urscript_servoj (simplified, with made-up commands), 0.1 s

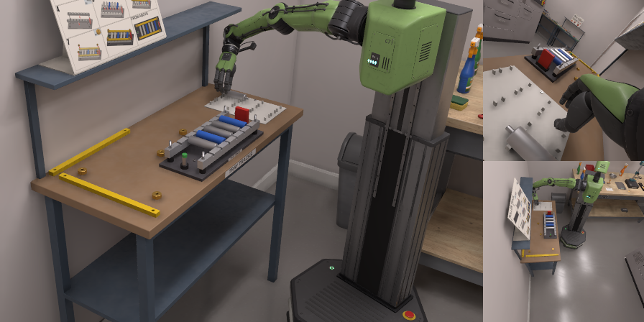R joints -55 72 26 87 51, 98 -665 62, 14 11 -98, 87 47 17, 33, tips 15 22 124, 21 71 126, 4 71 125, -13 71 121. Torso joints 769. Base. Camera 1614 893 964, -63 -60 -49, -71 70 5
servoj([-0.9565, 1.2556, 0.4482, 1.5202, 0.8895])
rq_move(166)
set_thumb([0.015, 0.022, 0.124])
set_index([0.021, 0.071, 0.126])
set_middle([0.004, 0.071, 0.125])
set_ring([-0.013, 0.071, 0.121])
set_torso([0.769])
set_base([0.000, 0.000, 0.0000])

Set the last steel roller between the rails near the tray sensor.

servoj([-0.9376, 1.2012, 0.3126, 1.5518, 0.9359])
rq_move(165)
set_index([0.022, 0.071, 0.126])
set_middle([0.004, 0.070, 0.125])
set_base([0.000, 0.000, 0.0002])
